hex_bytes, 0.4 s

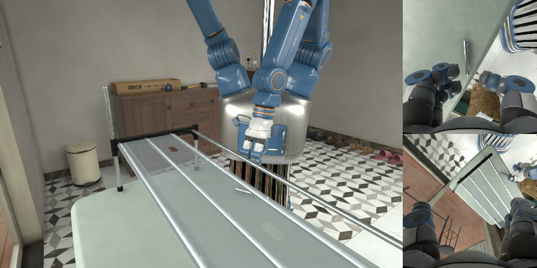R -160 -181 693, 0 100 0, 97 0 -23, 115, tips 0 -72 116, 15 70 117, -15 70 117. L 151 283 630, -15 98 -13, 50 19 84, 26, tips 0 25 108, 15 -23 109, -15 -24 109. Camera 1141, -1 32 95, 100 2 0

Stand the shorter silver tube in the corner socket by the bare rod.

80080080080080080000080080080080080080080080080083A7BDAC08017EE82FC71800800800800800800800800800
